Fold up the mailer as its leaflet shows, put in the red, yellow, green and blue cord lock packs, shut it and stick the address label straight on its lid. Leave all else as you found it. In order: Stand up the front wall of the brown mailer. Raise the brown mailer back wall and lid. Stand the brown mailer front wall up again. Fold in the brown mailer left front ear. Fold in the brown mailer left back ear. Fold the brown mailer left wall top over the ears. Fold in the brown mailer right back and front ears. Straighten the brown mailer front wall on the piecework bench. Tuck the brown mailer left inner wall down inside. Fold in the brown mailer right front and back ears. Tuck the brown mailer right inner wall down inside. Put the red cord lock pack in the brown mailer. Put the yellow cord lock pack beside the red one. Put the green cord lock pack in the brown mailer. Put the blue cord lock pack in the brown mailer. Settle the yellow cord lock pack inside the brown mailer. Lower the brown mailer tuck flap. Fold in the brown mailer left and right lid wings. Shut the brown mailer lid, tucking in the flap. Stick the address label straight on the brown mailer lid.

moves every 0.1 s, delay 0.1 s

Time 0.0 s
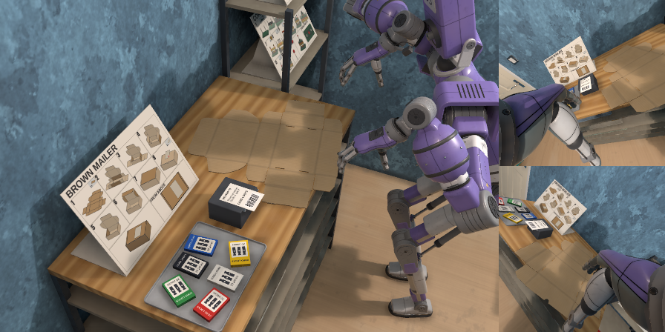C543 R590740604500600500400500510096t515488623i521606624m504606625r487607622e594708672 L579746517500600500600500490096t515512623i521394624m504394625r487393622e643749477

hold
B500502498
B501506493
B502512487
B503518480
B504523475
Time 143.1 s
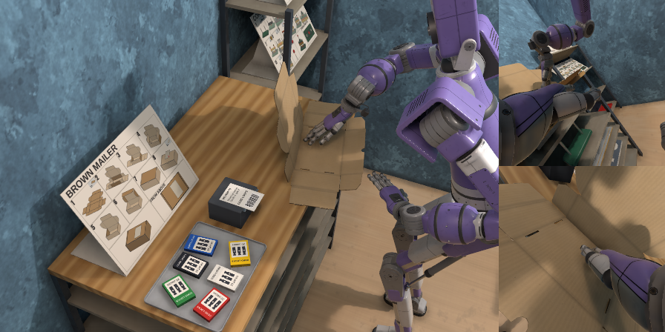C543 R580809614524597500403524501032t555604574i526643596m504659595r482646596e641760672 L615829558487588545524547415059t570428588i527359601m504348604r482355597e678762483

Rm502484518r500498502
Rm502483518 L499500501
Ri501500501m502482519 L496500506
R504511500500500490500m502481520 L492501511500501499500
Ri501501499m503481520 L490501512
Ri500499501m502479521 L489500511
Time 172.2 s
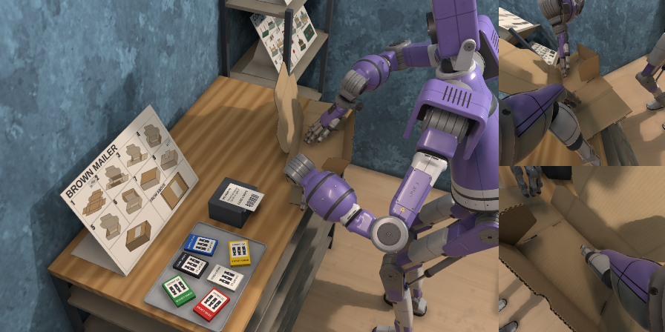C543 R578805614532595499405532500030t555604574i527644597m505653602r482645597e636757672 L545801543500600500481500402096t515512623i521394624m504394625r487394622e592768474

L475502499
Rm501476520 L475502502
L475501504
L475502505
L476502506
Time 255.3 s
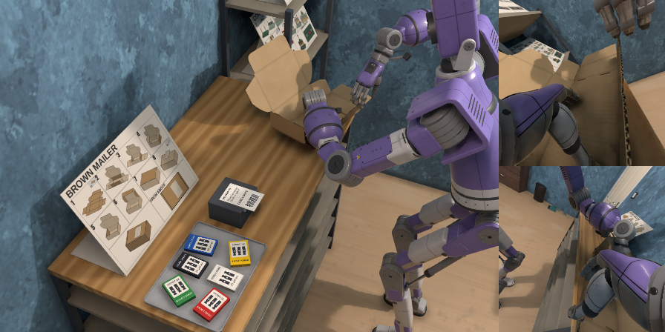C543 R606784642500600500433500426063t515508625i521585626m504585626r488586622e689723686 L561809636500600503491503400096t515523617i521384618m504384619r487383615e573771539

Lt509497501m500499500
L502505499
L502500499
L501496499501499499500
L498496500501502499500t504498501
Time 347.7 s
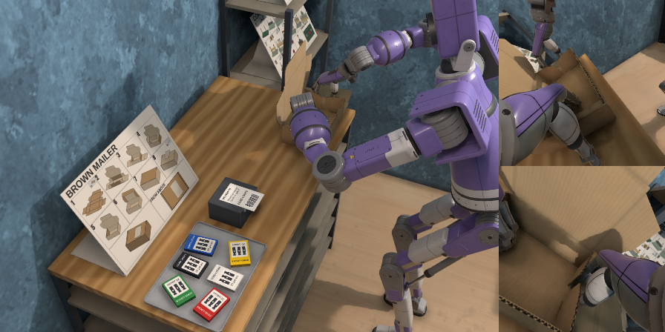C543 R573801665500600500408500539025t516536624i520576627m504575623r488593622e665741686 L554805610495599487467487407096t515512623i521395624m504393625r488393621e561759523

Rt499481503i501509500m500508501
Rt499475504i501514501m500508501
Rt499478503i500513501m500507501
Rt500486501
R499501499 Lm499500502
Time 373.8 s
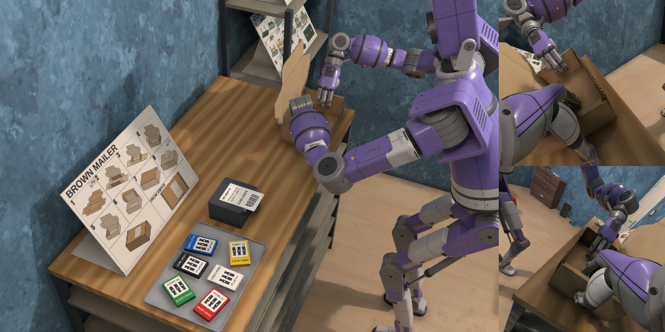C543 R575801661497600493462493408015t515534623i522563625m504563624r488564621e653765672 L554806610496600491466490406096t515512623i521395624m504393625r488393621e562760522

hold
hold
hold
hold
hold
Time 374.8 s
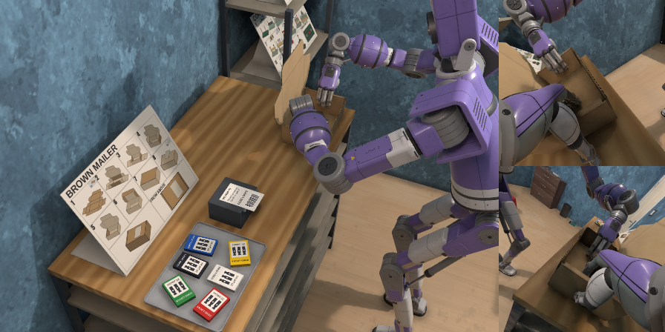C543 R575801661497600493462493408014t515534623i522562625m504563624r488563620e653765672 L554806610496600491466490406096t515512623i521395624m504393625r488393621e562760522

R501500501t504535481i498477490m500489495r500497500
R500499501t505537481i499475490m501487495
R499498501t506536481r500496499
hold
Rt504533482i496479490m500490497r500497499 Lm498500501
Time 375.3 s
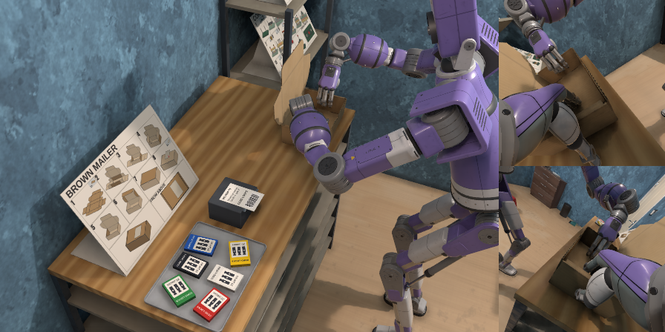C543 R576801661497600494461493408003t515539622i524556624m505557623r488560620e653765672 L554805611496600491466490406096t515512623i521395624m504395626r488393621e562760522

hold
Lm498500501
hold
hold
Lm499499501
Lm499499500
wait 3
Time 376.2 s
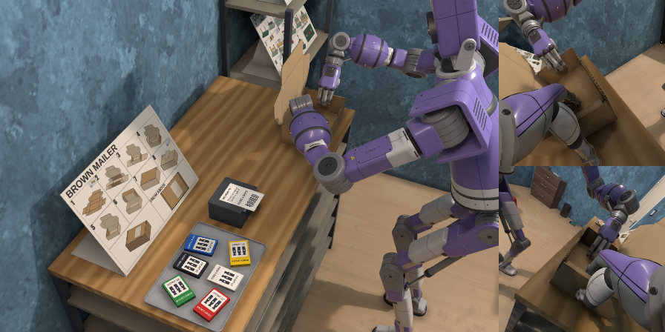C543 R576801661497600493462493408003t513538622i518556624m505557624r488558620e653765672 L554806610496599491466490406096t515512623i521395624m504393624r488393621e562760522

R499500499
R499502499
R499503500 L500504498m499499502
R499505500 L499499498
L498493498
L498485499m501501501
L499477500499499500500m501501500
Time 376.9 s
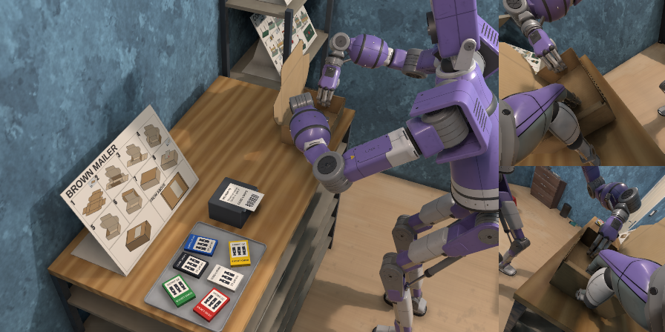C543 R576801661496600493462492408003t514539622i518556624m505557624r488558620e653765672 L553803609495599488466487407096t515512623i521395624m503392626r488393621e561759522

Rt506534481m500490495r500498500 L500473500500497500500m501501499
L501474502501494500500
L502476503502492499500
Rr500497499 L504476505503491499500
L506476507503490499500
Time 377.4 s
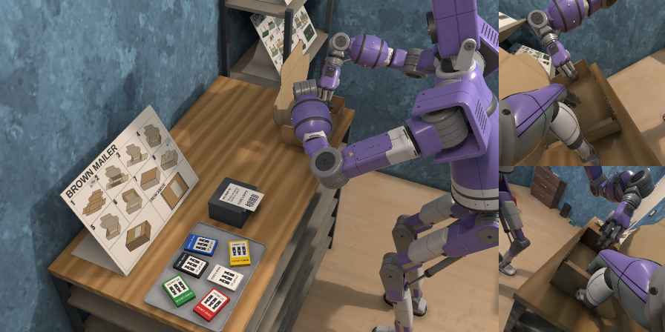C543 R576801661496600493462492408003t513539622i518556624m505557624r487558620e653765672 L554789610497599490476490404096t515512623i521395624m504393625r488393621e559755522

L506477507503489499500
L505479507503489499500
L503487505502493499500
L501495502
hold
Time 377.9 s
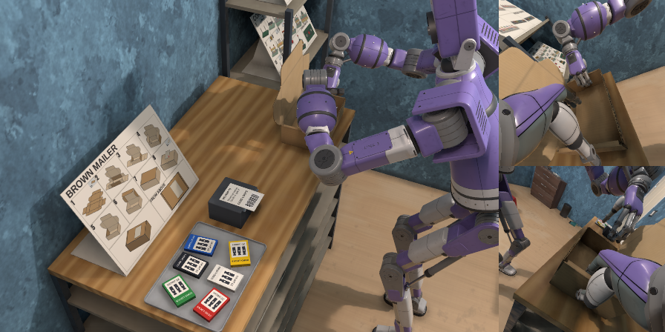C543 R576801661496600493462492408003t513539622i518556624m505557624r487558620e653765672 L557779614500600494492494400096t515512623i521395624m504393625r488393621e557753523

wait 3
Lt505497501i500497499
Lt534477502i501488494m500492499r500497499
Lt556447489i504473484m500479495r498486495
Lt551421469i505468477m500466486r497476489
Lt513414454i504476480m500469484r496475485
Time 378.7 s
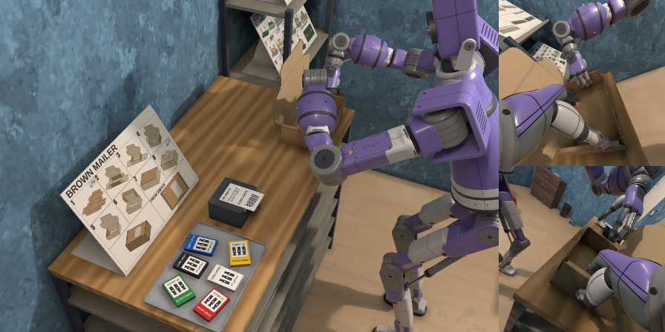C543 R576801661496600493462492408003t513539622i518556624m505557624r487558620e653765672 L557779614500600495492495400091t551488624i522383619m504383624r487387620e557752523

Lt485438463i502489490m501481487r497483487
Lt479468481i501495495m501490491r498490491
Rt506534482i502478490r501496499 Lt492492496i499501501m500497496r499495496
Lt497506505i494522517m499519512r500507506
Lt492520512i490555527m499567518r502547520
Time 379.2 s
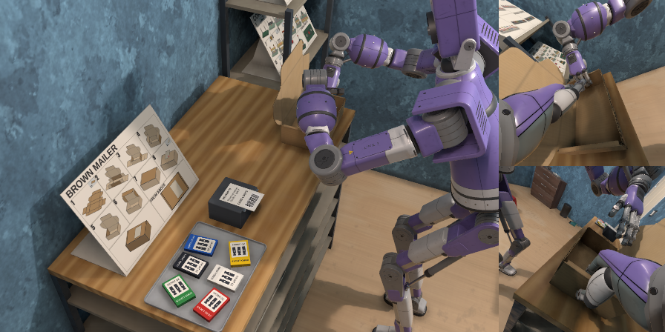C543 R576801661496600493462492408003t513539622i518556624m505557624r487558620e653765672 L557779614500600495492495400030t561400577i526360601m505350605r483359602e557752523

Ri500479490r500496498 Lt481533510i493577519m501597486r506588499
Lt470542500i498566505m502577458r507583460
Ri499481491 Lt473535495i501538496m502534459r504546450
Lt483522494i501513497m501507481r502511470
Ri496483492 Lt491510497i500504499m501502493
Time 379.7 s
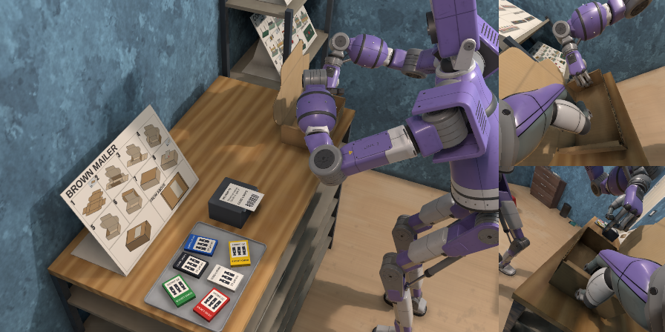C543 R575801661496600493462492408003t515538623i523556624m505557624r487557620e653765672 L557779614500600495492495400000t535439587i517444627m505454589r489457587e557752523

Ri494485493 Lt494503496m500500495r500500494
L503500504501497501500t497501497m500500496
Ri498481491 L508500509504491501500
L513500513506487501500t499500498
L514500514507486502500e504508503
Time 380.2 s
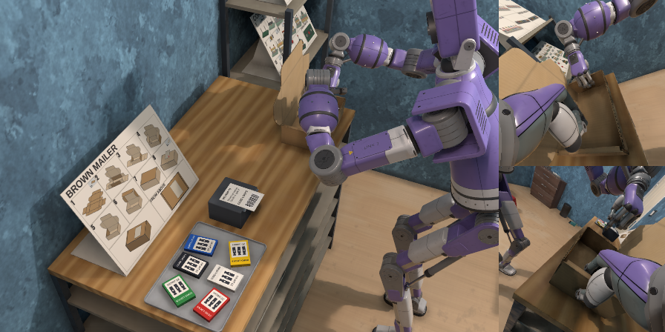C543 R575801661496600493462492408003t514539623i522557625m505557624r487558620e653765672 L559779616499600497498497400000t522456581i517452625m506457575r490460566e558754523

L514499515507487502500
Rt506533482i499480490 L514499515507487502500
L513499515507486501500
L513499515507486501500
L513500515506486502500
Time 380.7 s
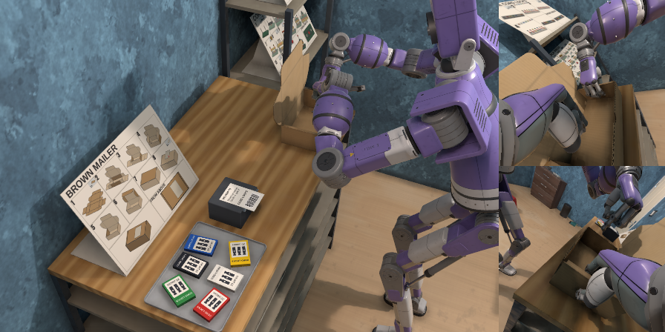C543 R576801661496600493462492408003t514539622i520556624m505557624r487558620e653765672 L566778624495599510525511404000t521456580i517452625m506457574r490460566e561759527

L514499516507486502500
L514499515507486502500
L515500515506487503500
L514501515506487504500
L513502515507486505500
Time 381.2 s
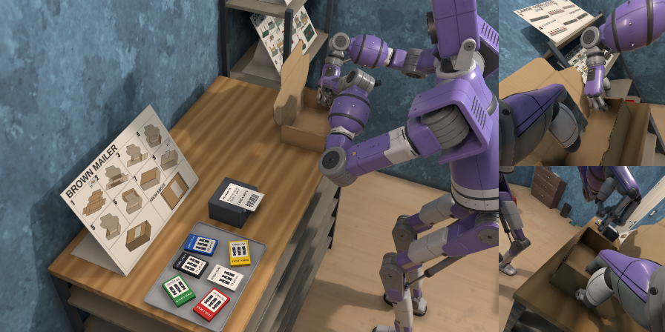C543 R576801661496600493462493408003t514539622i519556624m505557624r487558620e653765672 L573778632489598519546522414000t521456580i517452625m506457574r490460566e568767537

L512503514507486506500
L511504514506487506500
L511505515506487507500
L511505515506487507500e518505523
L512505515506487507500e516500524
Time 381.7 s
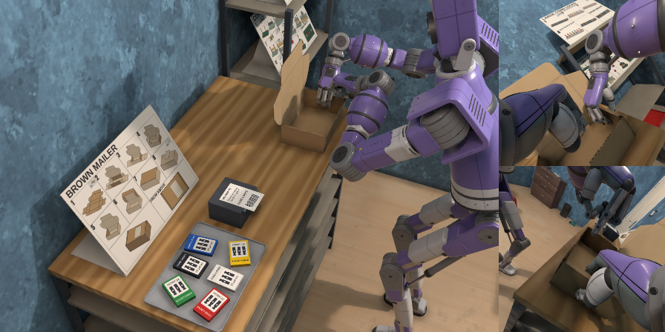C543 R576801661496600493462493408003t514539622i519556624m505557624r487557620e653765672 L579779641473593526563537432000t521456580i517452625m506457574r490460566e578773549

Rt506533483i500479490r501495498 L511505514506487507500e513495525
L511505514506487507500e513495525
L510505514505488506500
Ri497482492m500490495 L508506513504491504500
L506508511503495503500
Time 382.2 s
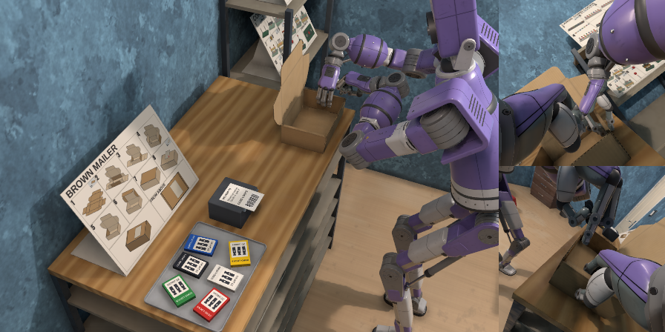C543 R575801661496600493462492408003t515538623i523556624m505557624r488557620e653765672 L585781649453584527572554456000t521456580i517452625m506457574r490460566e587772562

Ri499480491 L503510509501497502500e514504506
Ri502478489 L501512509
Ri503476488m500491495 L501509507
hold
Ri500479490 L500501500
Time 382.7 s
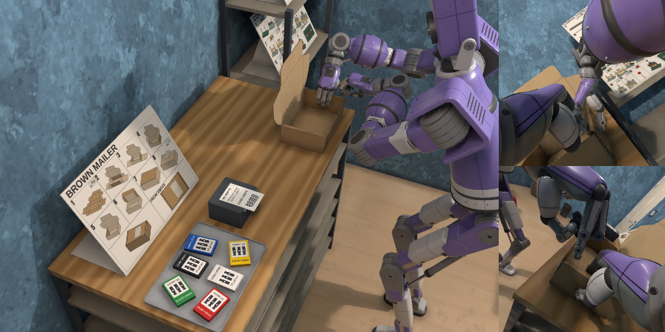C543 R575801661496600493462493408003t514538623i518556624m504557624r487557620e653765672 L587786654449582526573557462000t521456580i517452625m506457574r490460566e593773566

Ri499481491m501492496
hold
Ri501478489 L498502500
Ri503476488m501491496 L496504501
Ri502478489 L496505501
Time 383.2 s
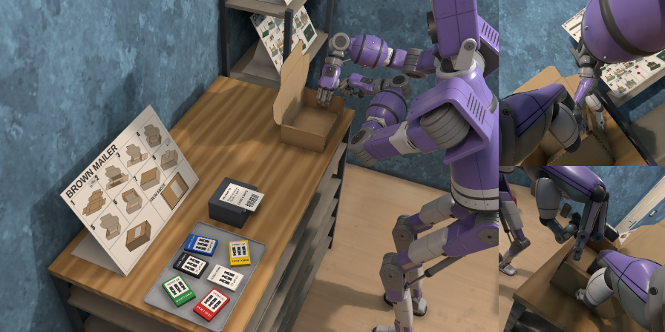C543 R575801661496600493462493408003t514539623i516556624m504557624r487557620e653765672 L587786654449582526573557462000t521456580i517452625m506457574r490460566e593774566

Rt504533483i499481491 L498505501
L500504500
Ri501478489 L500504500
Ri503476488r501495497 L499505500
Rt505532483i501478489 L499505500
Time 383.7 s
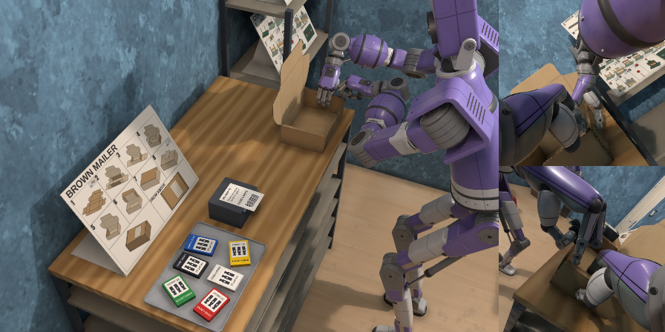C543 R575801661496600493462493408003t514539623i518556624m504557624r487557620e653765672 L586789655449582526573557462000t521456580i517452625m506457574r490460566e594774566

Ri499481491 L500506500
L499507500
R502504500500500499500i499480490r500496498 L499508500
Ri503477487 Li500503499
Ri501478489
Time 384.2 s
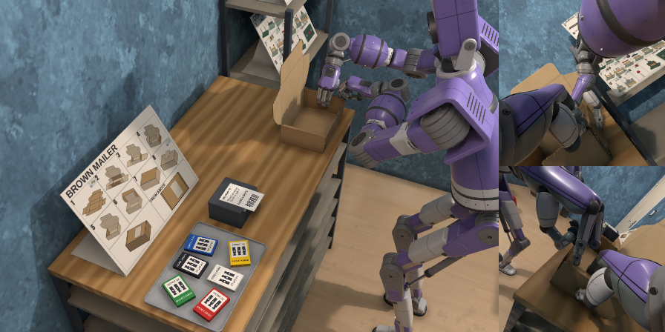C543 R575801661496600494462493408003t514539623i519556625m504557624r488557619e653765672 L586789655449582527572558462000t521456580i517450625m506457574r490460566e594775565

Ri498481491m500491495 Li501504499
L498507501499500499500
R501504500t503525489i498486494m500493497r500497499 L498508501i501505498
R501503500t501518493i494495498m501496499r500498499 L498509500
R500503500t501513495i494496498m501498499 L498510500
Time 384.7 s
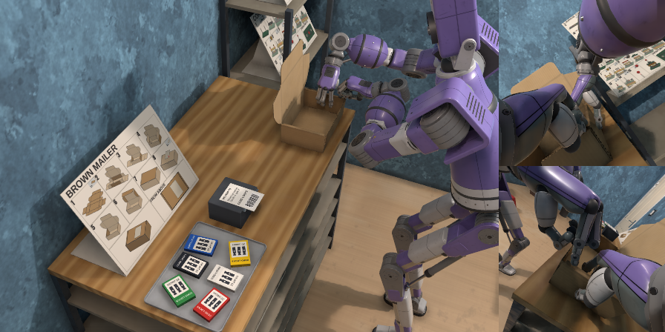C543 R575801661496600494461493408003t515538623i527556625m503557623r488557619e653765672 L586789655449582528573558462000t521456580i517451625m506457574r490460566e594775565

Rt502510497i497494498m501498499r500499499 L499511500i500503499
Rt502508498r500499500 L499512500
Rt501507498i499494498m500498499r501500500 L499513501
Rt501507498i499496498m500499499r500501500 L498514501
Rt502506498r500503502 L498515500
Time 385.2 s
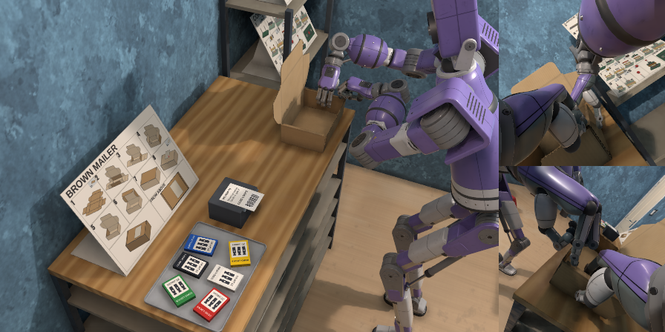C543 R575801661497600494462493408006t514537623i521557625m504558624r488558620e652765672 L586790655449581528572558463000t521456580i517450625m506457574r490460566e594775565

Rm500499500 L497515500i501505498
Rm500499500r500502501 Li501506498
Ri500497499r500499500
Li501507498
Rt501506499
Li501508497
Li502509497
R500502500t502514495i500494498m500498499r500499500 L497511500i502511496
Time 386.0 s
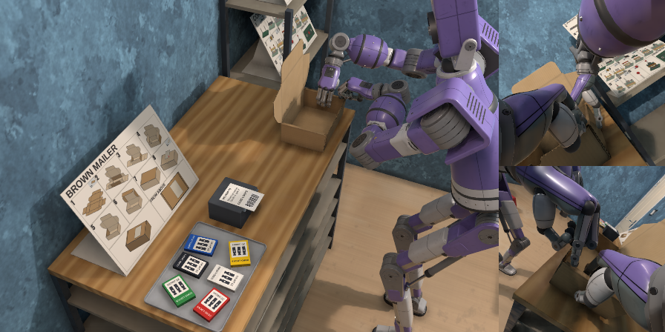C543 R575801661497600494462493408006t514536624i521557624m504558624r487560621e652765672 L587790655449581529572559463000t521456580i516448626m506457574r490460566e594775565

R499500500t503523491i499488496m500495498r500497499 L496505501i502511496
Rt503524490i499488495 L497494496i502512495e494497500
Ri499486495m501493498 L500482486498500498500i502511496
Rm501493497 L497474476498501497500i501505498
R501500500r501498499 L489476470497502496500i499495502
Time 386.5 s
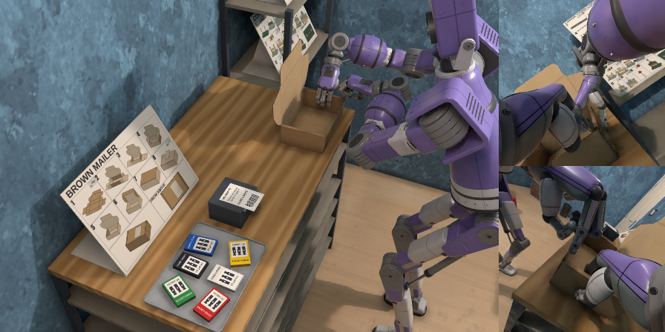C543 R575801661497600493462493408004t514538623i522557625m504558625r487559621e652765672 L586785650451583527573556461000t521456580i519459622m506457574r490460566e592775564

Rm500493497 L481481467496502494500i499498501e472494478
L476484464496501493500
L474485462495502493500i500498501e473494469
L475486463495502493500i499497501
L475486461495502493500
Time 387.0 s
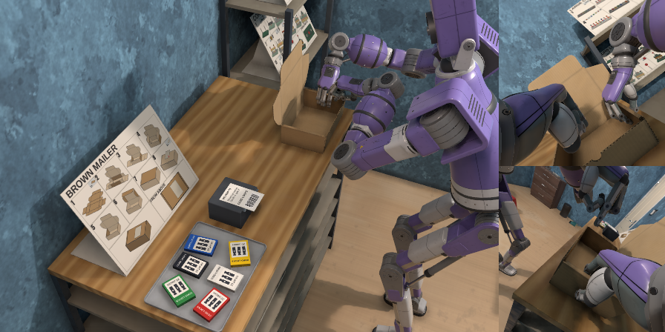C543 R575801661497600493462493408004t515538623i522557625m504557625r488558621e652765672 L575775631462590522577544454000t521456580i518454624m506457574r490460566e579773550

L476488460496502493500e482494465
L476490460496501494500i500499500
L475492458496501495500e482489457
L476495457497502495500
L477497457497501495500i500498501e491489451
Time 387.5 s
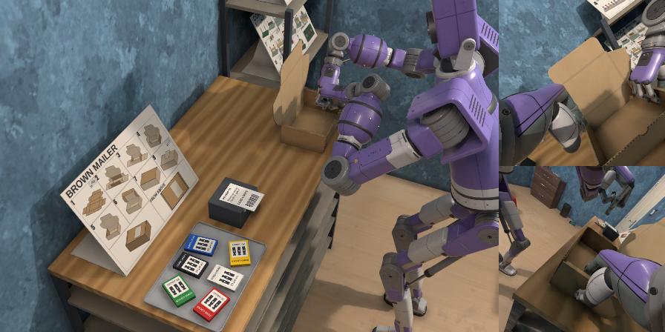C543 R575801661497600493462493408004t515538623i522557625m504557625r488558621e652765672 L562769608473595517580532449000t521456580i518454624m506457574r490460566e569769529

L479498458497501496500i500498501
L479498457497501496500
L478499457497501496500
L478498457497501496500
Ri498485494r500499500 L478497457497501496500e508475447
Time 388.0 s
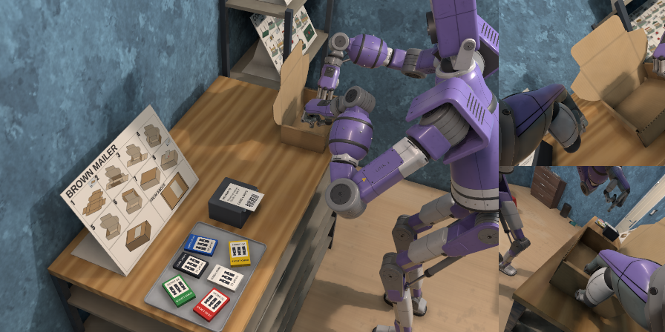C543 R575801661497600493462493408004t515538623i522557625m504557625r488558621e652765672 L551768584482598512581522445000t521456580i518452625m506457574r490460566e568763501

L478497458497501496500e512476452
L477497457497501496500
L478497457497501496500
L478498458497501496500
L477500458498501496500
